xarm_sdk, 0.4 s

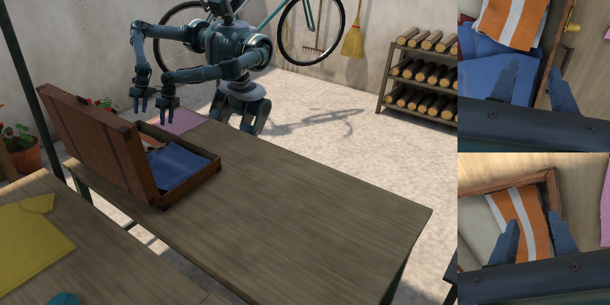R 531 -144 144, 26 1 -96, -96 -5 -26, 39. L 518 52 147, 25 2 -97, -97 -5 -25, 38. Base. Camera 1417 1344 1013, -59 -58 -56, -69 72 -2
right.set_servo_cartesian([531.3, -144.2, 143.8, -164.7, -0.3, -87.1])
right.set_gripper_position(298)
left.set_servo_cartesian([518.5, 51.8, 146.5, -165.7, 0.4, -86.9])
left.set_gripper_position(294)
base.move(0.0, 0.0, 0.0)

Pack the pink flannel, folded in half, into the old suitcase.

right.set_servo_cartesian([511.2, -147.8, 171.7, -167.7, -0.2, -87.1])
right.set_gripper_position(300)
left.set_servo_cartesian([498.4, 47.4, 170.7, -168.4, 0.6, -86.7])
base.move(0.0, 0.1, 0.0)
